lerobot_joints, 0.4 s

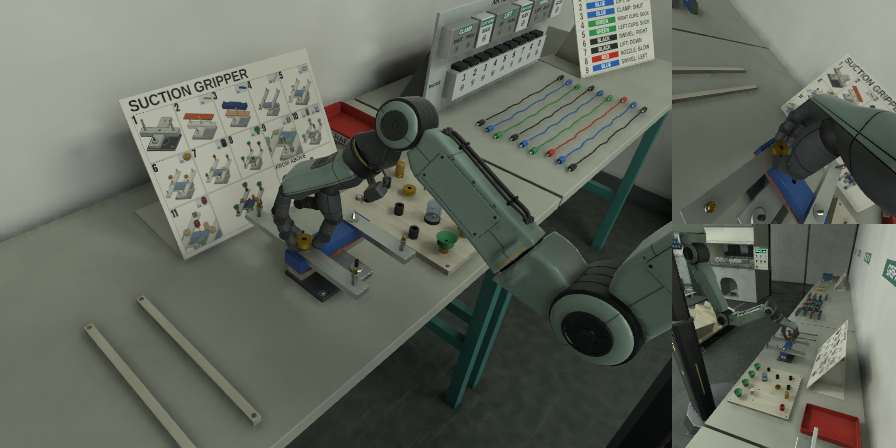R joints 66 14 101 19 -81 -24, 384 -486 106, 5 -1 -100, 78 -62 4, 21, tips 19 35 148, 31 76 150, 8 75 149, -13 48 73. Torso joints 749. Base. Camera 611 142 669, -32 -71 -62, -93 36 6
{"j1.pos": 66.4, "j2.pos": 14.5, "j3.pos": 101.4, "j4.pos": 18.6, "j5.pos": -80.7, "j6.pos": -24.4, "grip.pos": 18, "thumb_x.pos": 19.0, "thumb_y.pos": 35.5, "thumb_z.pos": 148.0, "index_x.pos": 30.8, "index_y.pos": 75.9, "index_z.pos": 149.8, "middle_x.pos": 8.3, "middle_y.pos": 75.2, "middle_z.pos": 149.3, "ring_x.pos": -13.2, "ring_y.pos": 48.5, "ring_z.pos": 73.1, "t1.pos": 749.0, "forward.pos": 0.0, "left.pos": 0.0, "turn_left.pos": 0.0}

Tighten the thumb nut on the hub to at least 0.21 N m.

{"j1.pos": 57.2, "j2.pos": 11.5, "j3.pos": 105.6, "j4.pos": -7.4, "j5.pos": -78.1, "j6.pos": 12.2, "grip.pos": 5, "thumb_x.pos": 20.9, "thumb_y.pos": 46.3, "thumb_z.pos": 146.1, "index_x.pos": 29.8, "index_y.pos": 69.7, "index_z.pos": 148.0, "middle_x.pos": 7.8, "middle_y.pos": 71.1, "middle_z.pos": 147.6, "ring_x.pos": -13.2, "ring_y.pos": 49.7, "ring_z.pos": 68.6, "t1.pos": 749.1, "forward.pos": 0.0, "left.pos": 0.0, "turn_left.pos": 0.0}
